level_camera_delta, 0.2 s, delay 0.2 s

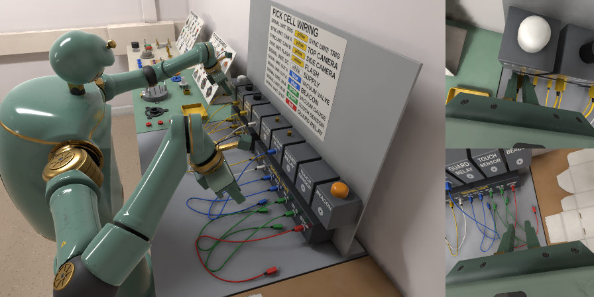R 33 485 495, 48 87 14, 29 0 -96, 22. L 24 564 1209, 47 87 14, 28 0 -96, 12. Camera 742, 0 58 81, 100 0 0

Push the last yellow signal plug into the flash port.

R501500500500500500500 L506501502501500499514
